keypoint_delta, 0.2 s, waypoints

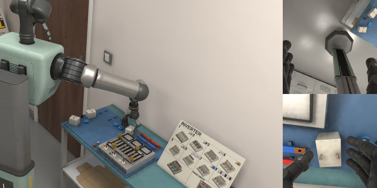R 93 1180 1648, 0 100 -1, -83 1 55, 58, tips 0 -38 145, 23 37 146, 0 37 146, -23 37 147. L -524 692 1795, 0 100 0, 94 0 -33, 126, tips 0 76 145, 23 -74 147, 0 -74 147, -23 -74 147. Base. Camera 1239, 7 49 87, 99 -14 0

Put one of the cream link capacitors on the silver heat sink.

R500505499504500499497500504t500500500i500500500m500500500r500500500 L500500500 B500500500
